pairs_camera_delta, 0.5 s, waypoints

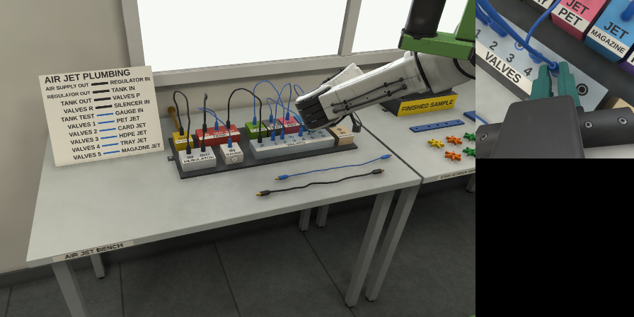R 274 -114 1350, -59 44 67, 46 -50 73, 13. Base. Camera 755, 2 -82 -57

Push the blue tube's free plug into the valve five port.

position x=+1 y=+14 z=+8 rotation rx=-0.1 ry=+0.2 rz=-0.2 grip=-13 | base forward=+0 left=+0 turn_left=+0.0
